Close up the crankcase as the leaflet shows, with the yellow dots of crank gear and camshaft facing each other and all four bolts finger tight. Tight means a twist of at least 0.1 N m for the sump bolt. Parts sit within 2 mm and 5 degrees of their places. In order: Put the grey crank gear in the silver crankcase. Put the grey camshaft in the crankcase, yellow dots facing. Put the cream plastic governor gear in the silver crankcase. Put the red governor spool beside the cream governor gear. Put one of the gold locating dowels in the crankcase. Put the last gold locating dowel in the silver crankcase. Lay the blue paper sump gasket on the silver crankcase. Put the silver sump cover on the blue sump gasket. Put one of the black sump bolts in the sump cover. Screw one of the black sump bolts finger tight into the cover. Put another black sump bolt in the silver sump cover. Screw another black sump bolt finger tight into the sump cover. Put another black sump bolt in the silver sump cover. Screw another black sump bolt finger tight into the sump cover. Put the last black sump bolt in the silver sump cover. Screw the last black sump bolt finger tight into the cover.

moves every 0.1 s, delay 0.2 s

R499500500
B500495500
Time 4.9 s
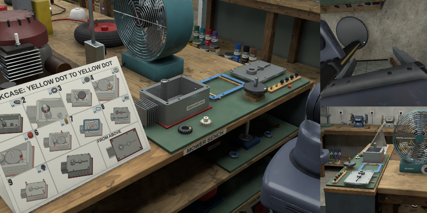C528 R690594511500600500559500580110e624517462

B499483500
B498468500
B497455501
B496448501
B496446500
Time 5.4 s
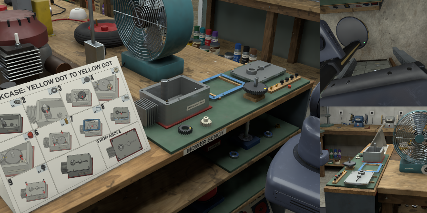C528 R698594520500600500559500580110e632517472

B497450500
B498458501
B498471501
B499487500
hold
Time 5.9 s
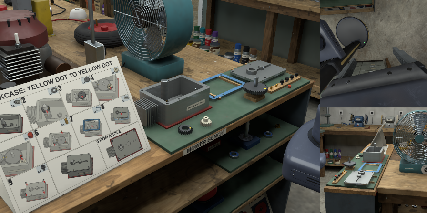C528 R714594540499600500559501581110e647517490

hold
hold
hold
R487502512500501500500
R473505524500503500500
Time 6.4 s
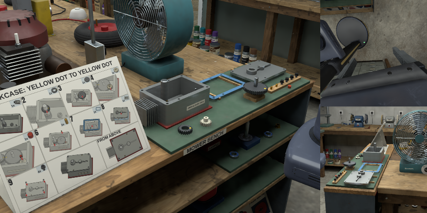C528 R714594540500600500559500581110e648517491

R467506530500503500500
R468506529500503500500
R469506530500503500500
R469506530501503500500
R469505530501503500500
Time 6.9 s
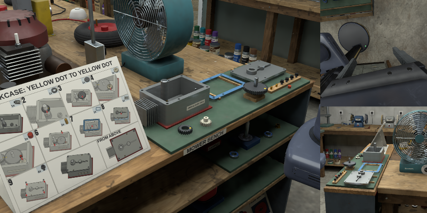C528 R699597555500600500564500577110e645517493

R469504529500503501500
R470504529500503501500
R470505529501503500500
R470507528501503500500
R469509527500503501500
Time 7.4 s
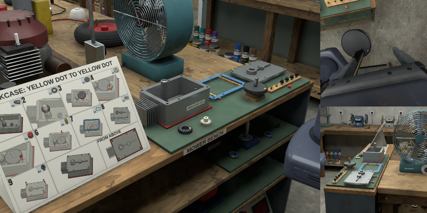C528 R682600571500600500568500573110e643518500

R468510521500503501500
R467512514
R466513510501502500500
R466514510501503500500
R466514511
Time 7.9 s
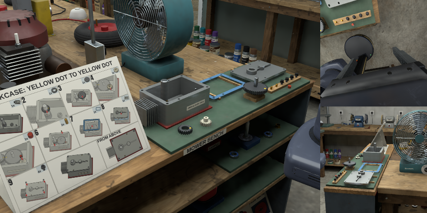C528 R665606582500600500572500570110e641520506

R466514511500502501500
R466513511500502501500
R465513510500502500500
R465513510500502500500
R467512509500502500500
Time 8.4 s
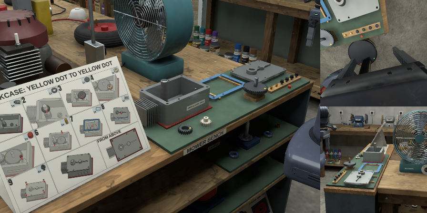C528 R646613588500600500574500567110e636521511

R480507505
hold
R500499500
hold
R497500498
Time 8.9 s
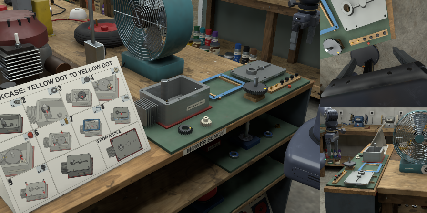C528 R637617591500600500576500565110e634522514

R484500493
R470499488
R462499485500501500500
R461499485
R460499486500500501500
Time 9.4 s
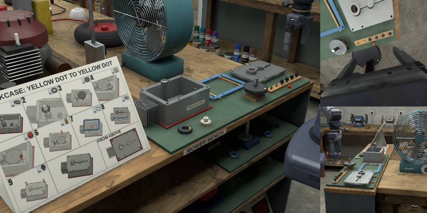C528 R626617587500600500576500565110e630521511

R461499486
R461499485
R462498485
R462498486
R462499486
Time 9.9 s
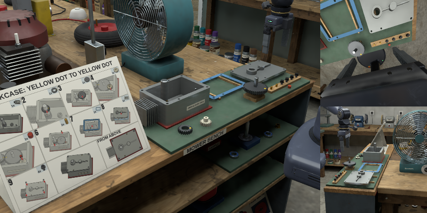C528 R605616579500600500576500565110e625520506

R462500486
R462500487
R462498487
R465497488
R479497493
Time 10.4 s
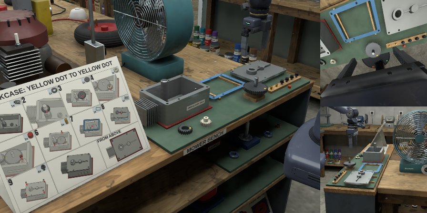C528 R583616572500600500576500565110e619520505

R493499497
hold
hold
hold
hold
R501499500
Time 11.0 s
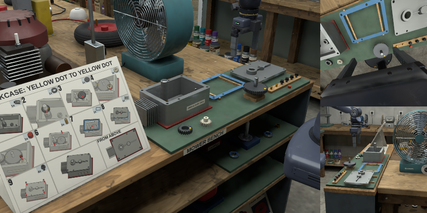C528 R578615570499600500576500565110e617520505

hold
hold
R501500500
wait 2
R486499491
R472498482
R465497479
R465497479
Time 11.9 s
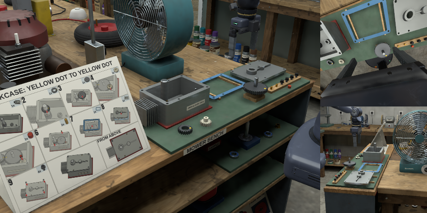C528 R572615567499600500576500565110e615520504

R466498480
R466499479
R466498480
R466497480
R466498480
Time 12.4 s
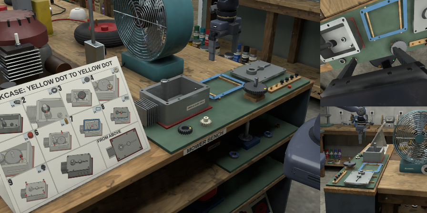C528 R553614556500600500576500565110e609522502

R465499479500500500500
R466498480
R467497481
R467497481
R469499481
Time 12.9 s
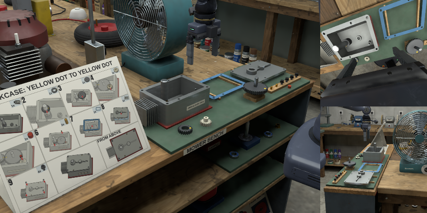C528 R534613545500600501576499565110e599524501

R481500488
R494499496
hold
hold
hold
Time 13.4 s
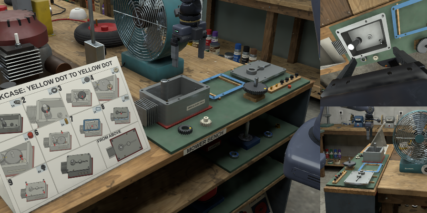C528 R525613540500600500576500565110e594527501

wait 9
R500507487500496500460
R498514474500492500460
R497515468500490500464
R497514469500490500500
R497515469500490500500
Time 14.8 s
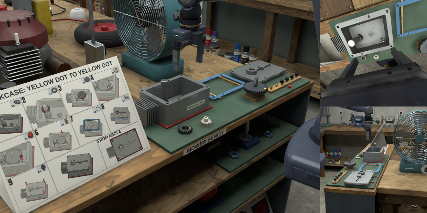C528 R524617533500600500571500571091e594526498

R497516469500490500500
R498516469500490501500
R498517471499491501500
R499525475499492500500
R500535479500492500500
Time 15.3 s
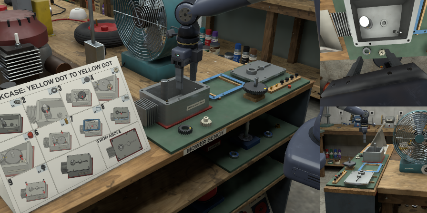C528 R521626516499600501556500583068e591526492

R500539483500492500500
R500537485500493500500
R500522491
R501507497
hold
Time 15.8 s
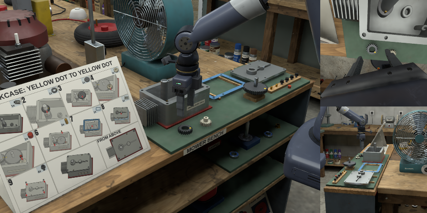C528 R521644506500600501544499590068e583531491

hold
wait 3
R501509500499500500494
R502519500
R502525501
R502523501500501501500
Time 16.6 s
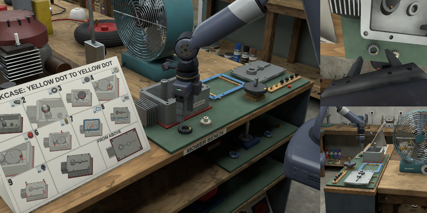C528 R521648505500600500544500590064e581532492

R501517500
R501509499
R501506499
R501506500
hold
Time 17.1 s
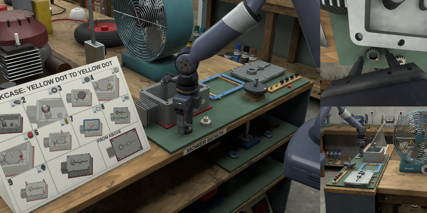C528 R521657505499600500545500589062e576536493

hold
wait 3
R500500500
R500501501500500500460
R501501501500500500460
R501500500500500500460
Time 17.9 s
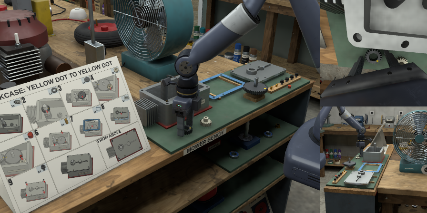C528 R521659505499600500545500589062e575537493

R501499500500500500460
R501499500500500500490
R501499500500500500490
R501499500500500500490
hold
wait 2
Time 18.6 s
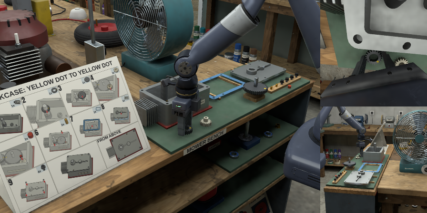C528 R521659505500600500545500589047e575537493

R501490501
R501481501
R501477501
R501477501
R501477501
R500476501500498500500
R497470506500494500500
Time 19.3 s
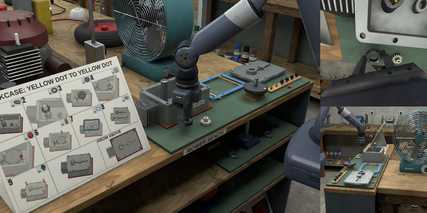C528 R521649506500600500545500589047e581532491

R494463512500489500500
R492460515500486500500
R492462515500486500500
R491472517500486500500
R489484520500485500500
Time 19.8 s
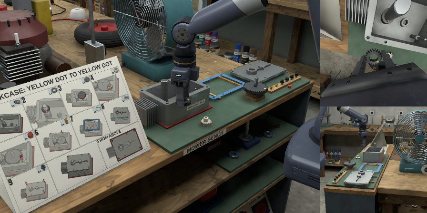C528 R517631511500600500529500596047e588528492

R487490522500485500500
R487489522501485500500
R488489521501485500500
R489490520500485500500
R490496520500487500500
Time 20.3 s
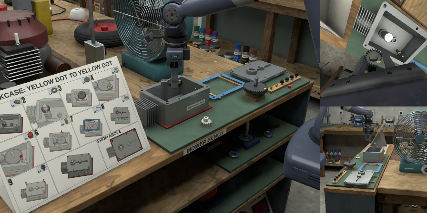C528 R511623522500600500501500600047e584531496

R491502518500489501500
R492505518500490501500
R492504517500491500500
R496502510
hold
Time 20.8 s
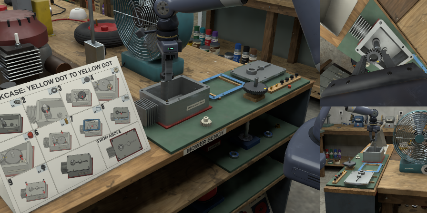C528 R505623532500600500479500598047e578537502

R501499500501500501500
R501499500
hold
hold
hold
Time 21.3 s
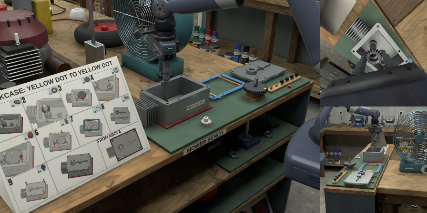C528 R504623534500600500476500597047e578537502

hold
R501500499
R501502499499500500500
R501503499
R501503499
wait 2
R501499500
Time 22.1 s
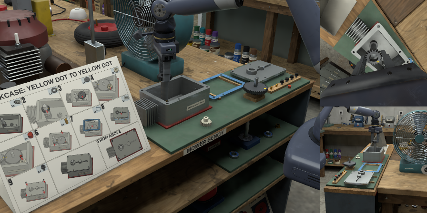C528 R504625533500600499476500597047e578537502

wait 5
R502501500
R501502500
R501503500
R501503500
R501503500
